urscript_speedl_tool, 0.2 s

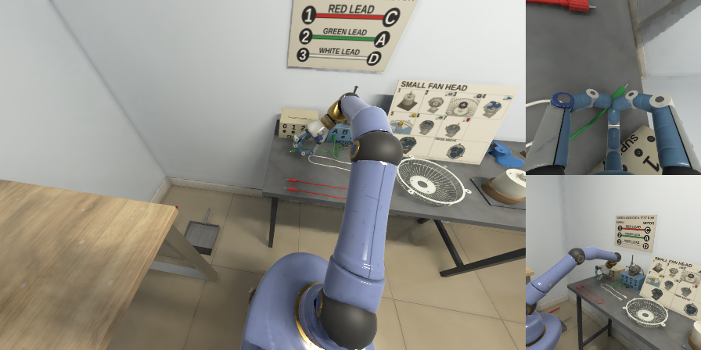R 147 508 570, -63 77 -10, -52 -32 79, 4, tips 0 -12 133, 7 4 130, -9 6 133. Base. Camera 1350, 0 76 64, 100 0 0

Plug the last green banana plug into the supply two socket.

speedl(in_tool([0.012, 0.032, -0.052, -0.54, -0.20, 0.70]), a=5)
rq_move(255)
set_thumb([0.000, 0.000, 0.000])
set_index([0.002, 0.001, 0.005])
set_middle([0.000, 0.000, 0.000])
set_base([0.000, 0.000, 0.00])
